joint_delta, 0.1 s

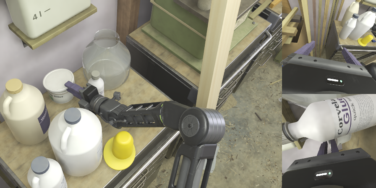R joints -52 -26 -112 117 148 32 77, 380 -741 108, 72 -64 -27, -20 18 -96, 14. L joints -15 -24 5 143 40 31 109, 376 -1 228, 42 -70 -57, -84 -54 3, 110. Torso joints 582. Camera 226 -75 1064, -10 -55 -83, -99 4 10

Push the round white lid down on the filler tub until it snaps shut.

R528510516519489509513500
